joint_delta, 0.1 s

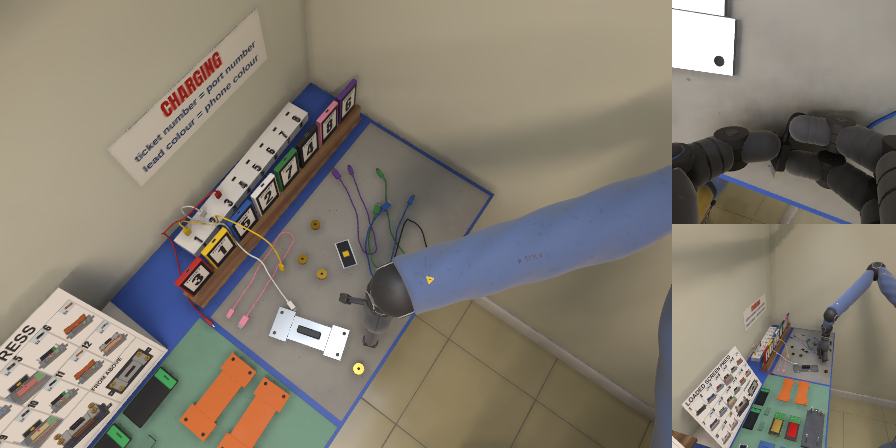R joints 33 122 -63 124 -55 9 -143, 299 -751 839, 0 0 -100, -42 -91 0, 4, tips 0 -14 157, 15 13 159, -15 11 159. Torso joints 595. Base. Camera 427 -610 1880, -8 -35 -94, -98 19 1

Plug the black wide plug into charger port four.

R509508511502484513500496t500502499i500498500m500498499 T501 B500500500
